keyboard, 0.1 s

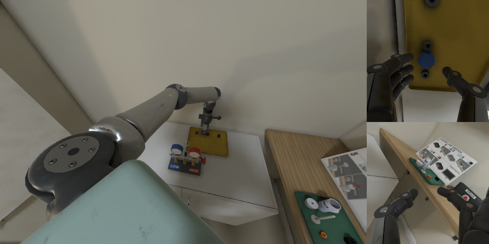R 332 616 -68, 86 0 52, 38 -68 -63, 34, tips 0 -27 145, 23 103 129, 0 25 146, -23 103 129. L 157 683 596, 0 100 0, -17 0 -99, 52, tips 0 36 145, 23 -34 147, 0 -34 147, -23 -34 147. Base. Head 41 46. Camera 757, 0 72 70, 100 0 0

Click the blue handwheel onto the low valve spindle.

L> d1
